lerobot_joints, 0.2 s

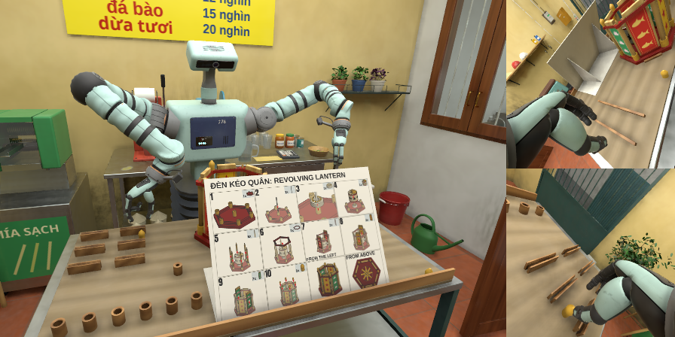R joints 116 65 -125 125 -135 104 -48, 412 -312 85, 11 -5 -99, 8 -99 6, 20, tips 12 16 104, 13 62 106, 6 37 62. L joints 25 115 -21 117 131 -50 4, 410 366 193, 0 0 -100, -87 50 0, 29, tips 12 -19 104, 17 -60 106, 3 -60 105. Torso joints 299. Base. Camera 1237 -321 510, -87 38 -33, 39 92 3
{"right_j1.pos": 116.0, "right_j2.pos": 65.4, "right_j3.pos": -125.4, "right_j4.pos": 124.6, "right_j5.pos": -135.2, "right_j6.pos": 104.4, "right_j7.pos": -48.3, "right_grip.pos": 25, "right_thumb_x.pos": 12.4, "right_thumb_y.pos": 16.5, "right_thumb_z.pos": 104.4, "right_index_x.pos": 12.8, "right_index_y.pos": 61.7, "right_index_z.pos": 105.8, "right_middle_x.pos": 5.6, "right_middle_y.pos": 36.6, "right_middle_z.pos": 61.8, "left_j1.pos": 25.4, "left_j2.pos": 115.4, "left_j3.pos": -21.5, "left_j4.pos": 117.5, "left_j5.pos": 131.2, "left_j6.pos": -49.7, "left_j7.pos": 3.9, "left_grip.pos": 36, "left_thumb_x.pos": 12.2, "left_thumb_y.pos": -18.5, "left_thumb_z.pos": 104.3, "left_index_x.pos": 17.3, "left_index_y.pos": -60.3, "left_index_z.pos": 105.6, "left_middle_x.pos": 3.2, "left_middle_y.pos": -60.3, "left_middle_z.pos": 105.4, "t1.pos": 299.5, "forward.pos": 0.0, "left.pos": 0.0, "turn_left.pos": 0.0}

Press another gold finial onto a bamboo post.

{"right_j1.pos": 112.6, "right_j2.pos": 63.8, "right_j3.pos": -125.5, "right_j4.pos": 123.8, "right_j5.pos": -136.8, "right_j6.pos": 103.1, "right_j7.pos": -45.3, "right_grip.pos": 25, "right_thumb_x.pos": 12.6, "right_thumb_y.pos": 16.9, "right_thumb_z.pos": 104.4, "right_index_x.pos": 12.7, "right_index_y.pos": 61.3, "right_index_z.pos": 105.8, "right_middle_x.pos": 5.6, "right_middle_y.pos": 36.6, "right_middle_z.pos": 61.9, "left_j1.pos": 25.4, "left_j2.pos": 115.5, "left_j3.pos": -21.5, "left_j4.pos": 117.5, "left_j5.pos": 131.3, "left_j6.pos": -49.7, "left_j7.pos": 3.8, "left_grip.pos": 36, "left_thumb_x.pos": 12.3, "left_thumb_y.pos": -18.3, "left_thumb_z.pos": 104.3, "left_index_x.pos": 17.3, "left_index_y.pos": -60.4, "left_index_z.pos": 105.6, "left_middle_x.pos": 3.2, "left_middle_y.pos": -59.6, "left_middle_z.pos": 105.3, "t1.pos": 299.5, "forward.pos": 0.1, "left.pos": 0.0, "turn_left.pos": 0.0}
